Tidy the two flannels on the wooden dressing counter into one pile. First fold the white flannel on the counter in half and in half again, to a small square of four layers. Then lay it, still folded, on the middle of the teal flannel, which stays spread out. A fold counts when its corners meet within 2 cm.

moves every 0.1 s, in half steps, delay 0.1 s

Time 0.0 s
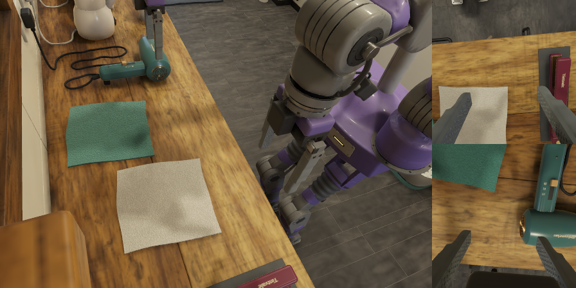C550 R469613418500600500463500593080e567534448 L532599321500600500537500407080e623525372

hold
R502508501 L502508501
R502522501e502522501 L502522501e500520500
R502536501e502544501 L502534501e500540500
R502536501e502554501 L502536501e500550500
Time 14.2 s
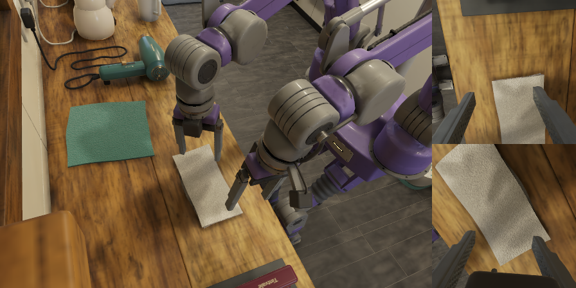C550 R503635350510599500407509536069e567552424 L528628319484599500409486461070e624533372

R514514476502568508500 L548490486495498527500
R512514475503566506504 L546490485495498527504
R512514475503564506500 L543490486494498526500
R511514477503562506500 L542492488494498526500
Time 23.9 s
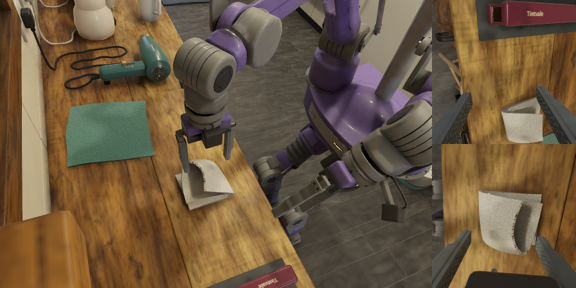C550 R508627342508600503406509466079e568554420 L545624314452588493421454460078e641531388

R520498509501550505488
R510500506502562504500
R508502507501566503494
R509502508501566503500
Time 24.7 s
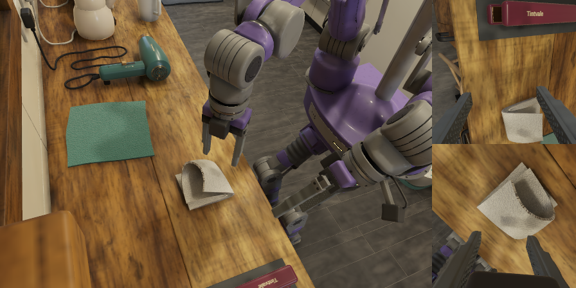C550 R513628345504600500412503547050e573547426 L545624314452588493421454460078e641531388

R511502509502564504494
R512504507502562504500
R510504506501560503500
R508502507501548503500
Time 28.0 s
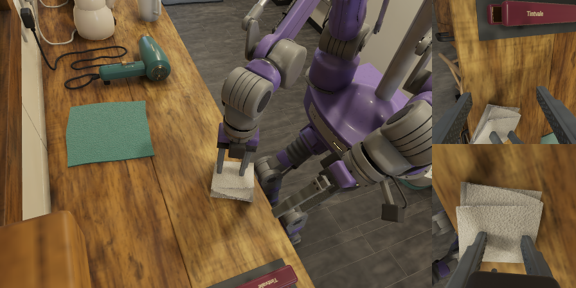C550 R523646350503600500400503495041e576545429 L545624314452588493421454460078e641531388

R533504508501442498500
R525500505500456500500
R518486506500476500500
R512470503499492502507
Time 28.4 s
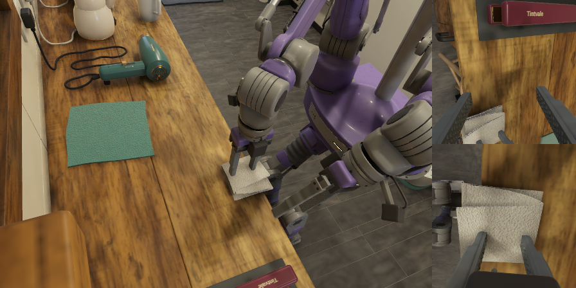C550 R528646351503600501408503461041e578543430 L545624314452588493421454460078e641531388

R515464502493498512500
R522468502486500529514
R526478504482502543500
R525486501479504552509
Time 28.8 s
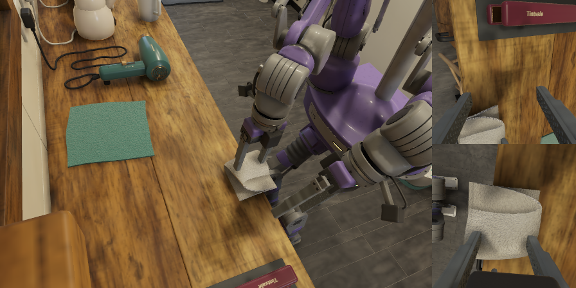C550 R533639352488599495410487458058e587537440 L545624314452588493421454460078e641531388

R525492501475504555500
R527492502475504555509
R527494502475504555500
R525494501477502551504
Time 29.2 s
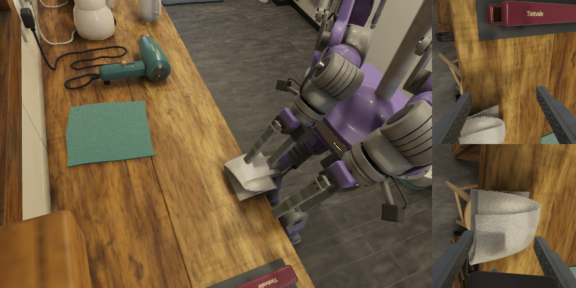C550 R537637352455587481420451465076e592534448 L545624314452588493421454460078e641531388

R521494500483502541500
R514496499488502528500
R506500501494502515500
R502500501
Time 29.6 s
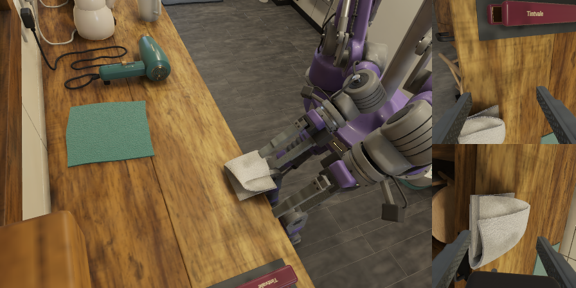C550 R542636352430565471440424476080e593534446 L545624314452588493421454460078e641531388

hold
hold
R498520503
R498542508
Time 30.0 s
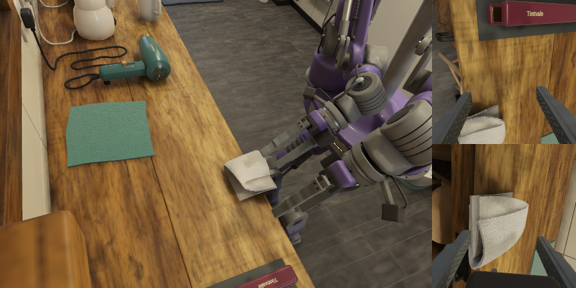C550 R542638352429564471440423476080e593534445 L545624314452588493421454460078e641531388

R496558511500498500500
R492562509
R478544501
R466520491
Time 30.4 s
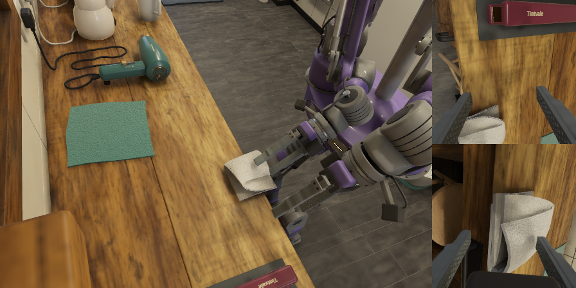C550 R540649354429564470441423476080e590537435 L545624314452588493421454460078e641531388

R468498491
R481482493503500499460
R500470500502500501460
R515468506500500500460
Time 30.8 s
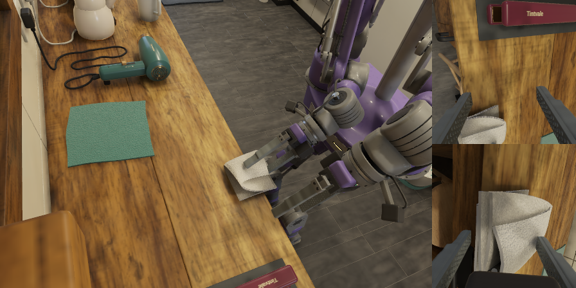C550 R535647352429565471440424475080e590537436 L545624314452588493421454460078e641531388

R515480506500500500460
R506494501500500500460
R499500497500500500460
R498500499500500500490
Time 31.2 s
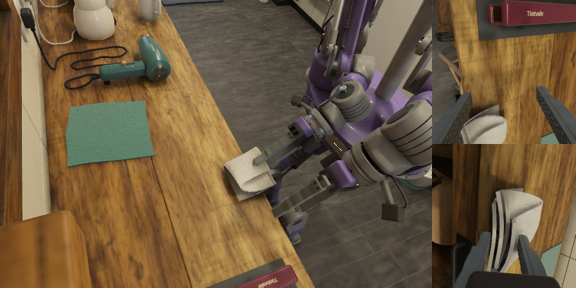C550 R537644353429565471440424475018e591536440 L545624314452588493421454460078e641531388

R499500502500500500491
R499500502500500500494
R500500500500500500491
R500500500500500500494
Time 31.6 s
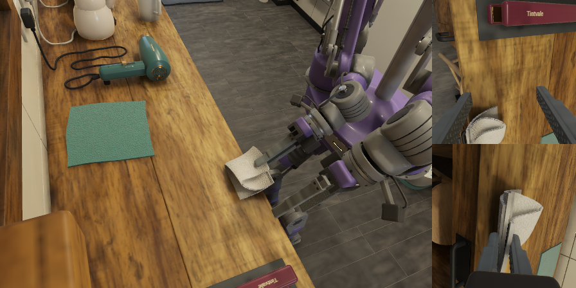C550 R537643353429565471441424474011e591536440 L545624314452588493421454460078e641531388

R500500500498500499494
R500500500498500499494
R500500500500500500494
R500502500500502500494
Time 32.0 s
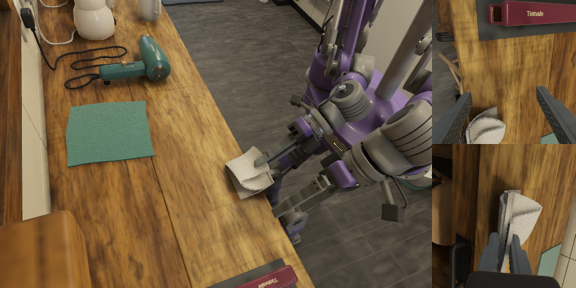C550 R537643353429565471441424474012e591535441 L545624314452588493421454460078e641531388

R500502500500502500494
R500500500500500500494
hold
R498496499
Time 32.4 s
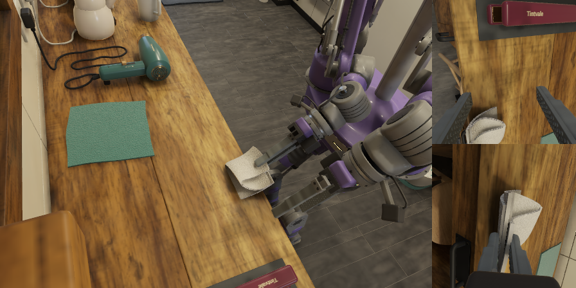C550 R537644353429564471441424474011e591536440 L545624314452588493421454460078e641531388

R493480496
R482462494
R455446501497502501500
R427442510498504503500
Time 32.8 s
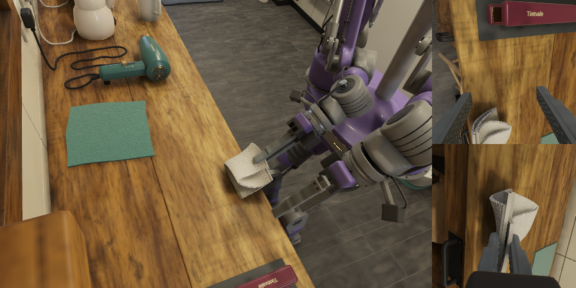C550 R533636353429565471440424475011e592534446 L545624314452588493421454460078e641531388

R398464524496504507500
R379488536495506509500
R370500544495506509500
R370502547497508510500
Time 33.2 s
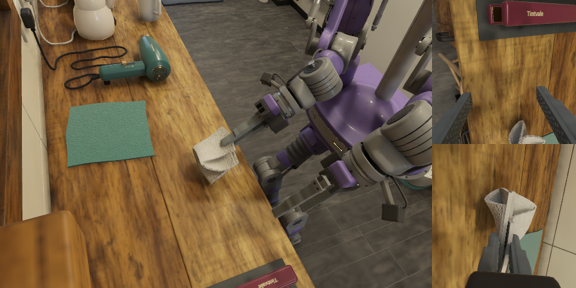C550 R509632359426561472443421478011e591534449 L545624314452588493421454460078e641531388

R370504547497508510500
R371504545498506508500
R370504544497506510500
R370504547497508510500
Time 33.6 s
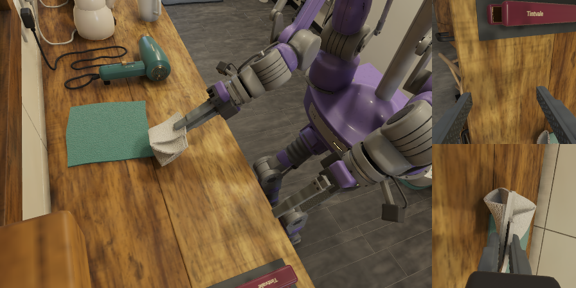C550 R481632369422557475446418482011e584537444 L545624314452588493421454460078e641531388

R371504545495508509500
R375504543496506507500
R392504538498506508500
R415502531
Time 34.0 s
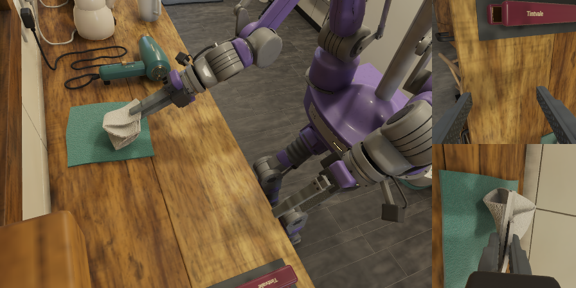C550 R458633378418553477449415486011e575540441 L545624314452588493421454460078e641531388

R444502520497504505500
R467500513
R485500505
hold
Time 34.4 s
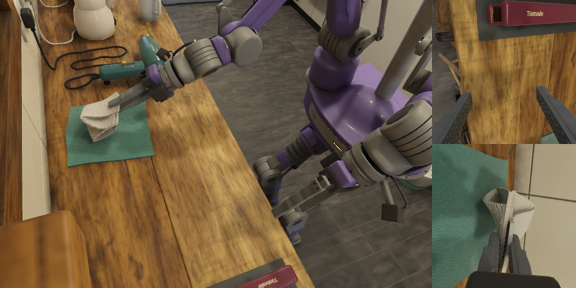C550 R447633382417551478451414488011e569544440 L545624314452588493421454460078e641531388

hold
R500500500
R500502500
R502516501
R504532500499502502500
R508538502
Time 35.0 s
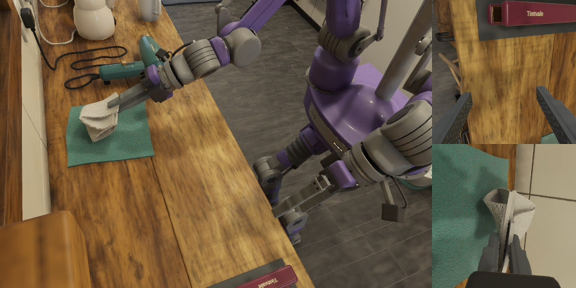C550 R447635382417550478451414488011e568545439 L545624314452588493421454460078e641531388

R510538503501500503500
R510534503
R511528502
R506516501
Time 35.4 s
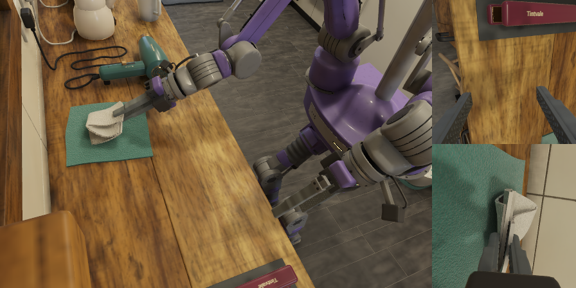C550 R449643382416549478452413487011e565547437 L545624314452588493421454460078e641531388

hold
hold
R497498501499500497510
R494492499499500497527
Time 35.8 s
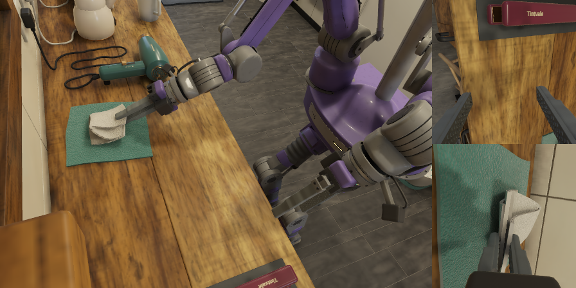C550 R449644382415548478453412487011e564548437 L545624314452588493421454460078e641531388

R494488499
R496488500501502498511
R511490504
R528488507
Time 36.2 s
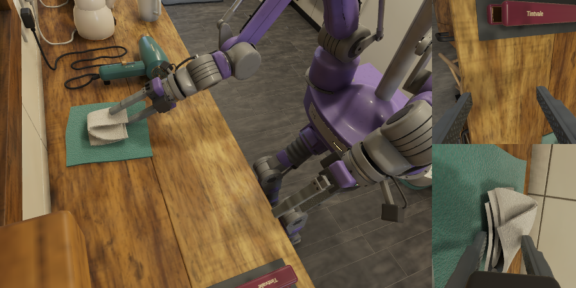C550 R448642382416550479452413488042e565547437 L545624314452588493421454460078e641531388

R541476510
R537462512501500498500
R496452514503500488500
R447450515505500475500
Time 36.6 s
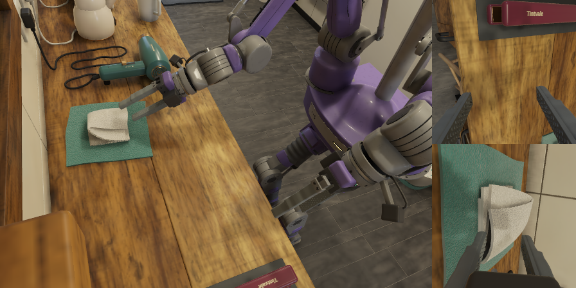C550 R455637384416550479452413487042e571542441 L545624314452588493421454460078e641531388

R420466518508500467500
R420490518509500466500
R444514509507500476500
R473528498502498489500
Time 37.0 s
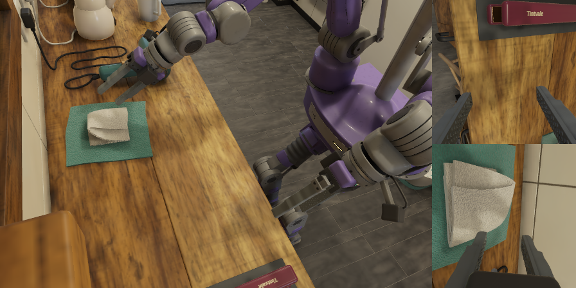C550 R440631388431570482432429483042e566545442 L545624314452588493421454460078e641531388

R495530488
R504524481500500500500
R507520476
R507518476
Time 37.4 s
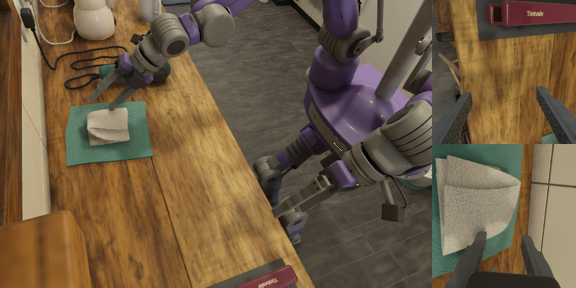C550 R439636386433572482431430482042e563547440 L545624314452588493421454460078e641531388

R506512478
R506506478
R506504478
R505504480
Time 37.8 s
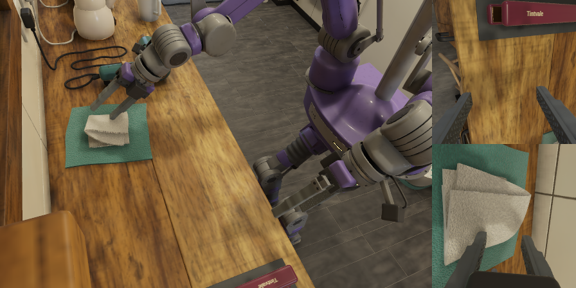C550 R440639380433572482431430482042e562549437 L545624314452588493421454460078e641531388

R503504488
hold
hold
hold
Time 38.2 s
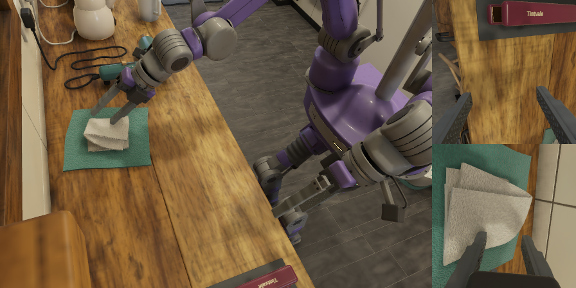C550 R441639378433572482431430482042e562549437 L545624314452588493421454460078e641531388

hold
R500484500
R502466501500500500505
R518452506501500498500
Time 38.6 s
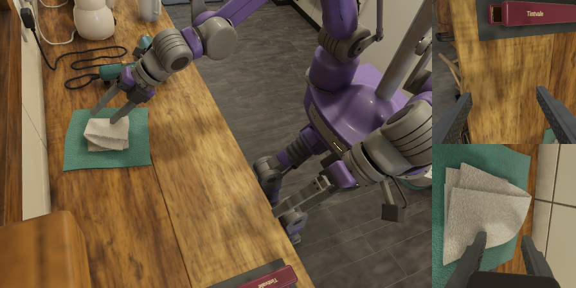C550 R441637378433572482431430482042e563548437 L545624314452588493421454460078e641531388

R536448514501500498515
R564452526502500497500
R586458535500500496511
R598462539500500496500
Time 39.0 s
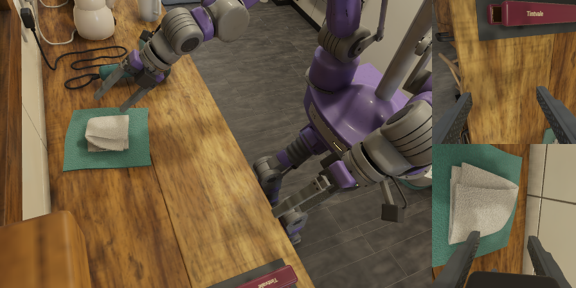C550 R451627382434573483429432481065e575540444 L545624314452588493421454460078e641531388

R597464541501500494508
R585470536501500494500
R572474528503500495503
R552482519502500497500
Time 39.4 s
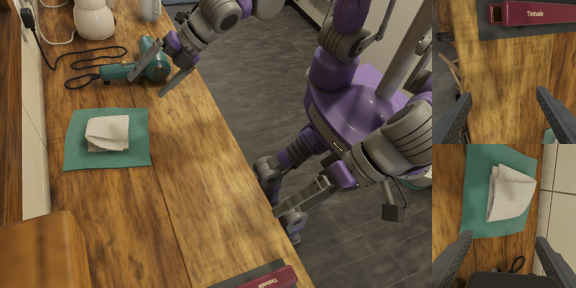C550 R470620390437576483427435481080e591533454 L545624314452588493421454460078e641531388

R532488512
R515494506
hold
hold
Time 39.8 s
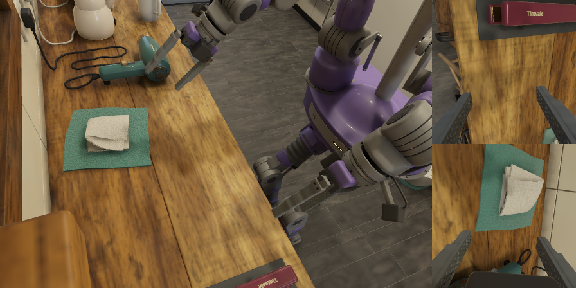C550 R476617392438576484426436481080e595532457 L545624314452588493421454460078e641531388

hold
R496504495497510498500
R491510488494522494500
R482516475489540491500
R474522469485554489500
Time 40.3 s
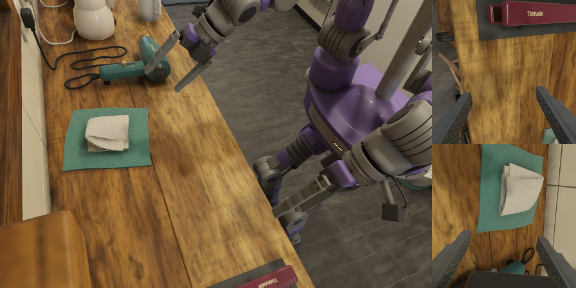C550 R476618391438577487424437488080e593533455 L545624314452588493421454460078e641531388

R472526465482560487500
R472526465482562487500
R473526463482564487500
R473526463482566487500
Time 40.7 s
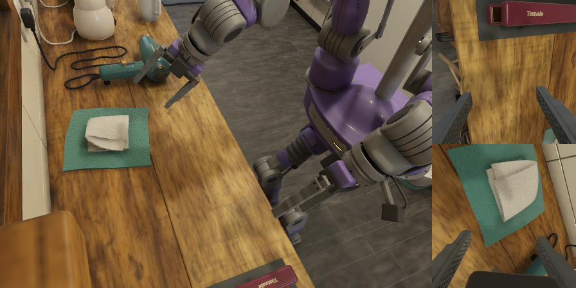C550 R469624383444583504423446534080e578539442 L545624314452588493421454460078e641531388

R473526463480564486500
R472526465480564486497
R473526468482564487500
R474526466482562487500
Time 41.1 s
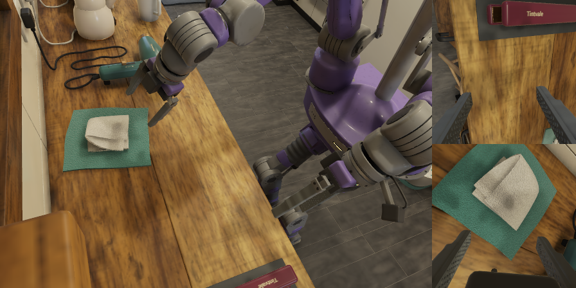C550 R463629376458589516445460573078e565550430 L545624314452588493421454460078e641531388

R475528467484554488500
R476532470486544492500
R477538475491526495500
R482538480
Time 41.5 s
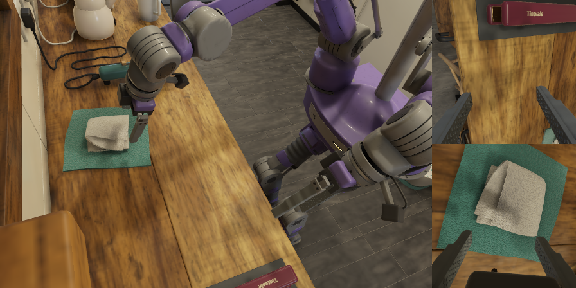C550 R458636369472594520473472592077e555563422 L545624314452588493421454460078e641531388

R490524489
hold
R500500500
hold
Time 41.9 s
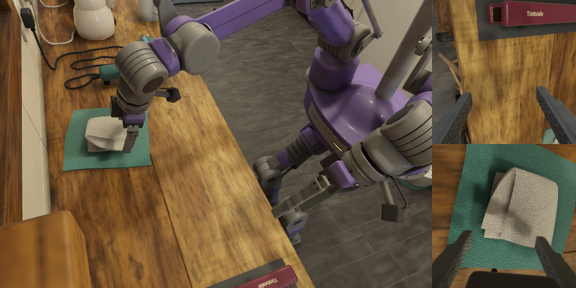C550 R456640367473594520474473593077e553566420 L545624314452588493421454460078e641531388

R499502502
R495514504501502494500
R493524508504504489500
R493528508505504491500
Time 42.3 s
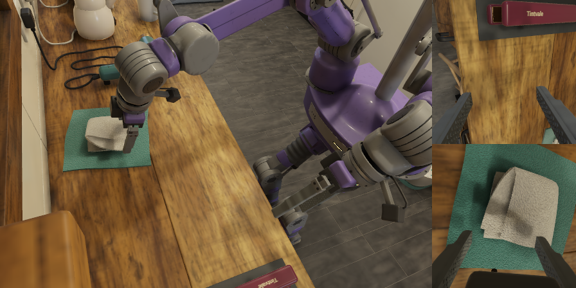C550 R456641367474594520474473593077e552567420 L545624314452588493421454460078e641531388

R495524504505502496493
R499514506506500501500
R499506506508498502484
R499502506510496503500
